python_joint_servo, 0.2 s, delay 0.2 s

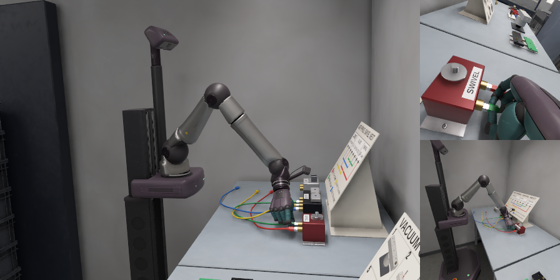R joints 31 49 21 97 95 -52 -27, 559 -259 24, 29 -10 -95, -18 -98 5, 0, tips 13 37 104, 18 58 108, 7 46 62, -10 44 56, -22 42 51. Torso joints 689. Base. Camera 603 -1559 510, -24 96 -13, 97 23 -5
arm.servo_j([0.538, 0.859, 0.363, 1.687, 1.654, -0.903, -0.464])
arm.gripper.move(0.000)
arm.move_thumb(0.013, 0.037, 0.104)
arm.move_index(0.018, 0.058, 0.108)
arm.move_middle(0.007, 0.046, 0.062)
arm.move_ring(-0.010, 0.044, 0.056)
arm.move_little(-0.022, 0.042, 0.051)
torso.move(0.689)
base.move(0.000, 0.000, 0.000)

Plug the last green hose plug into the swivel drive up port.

arm.servo_j([0.569, 0.823, 0.355, 1.750, 1.567, -0.811, -0.493])
arm.move_thumb(0.021, 0.055, 0.093)
arm.move_index(0.022, 0.038, 0.094)
arm.move_little(-0.021, 0.042, 0.051)
base.move(0.000, 0.000, 0.002)
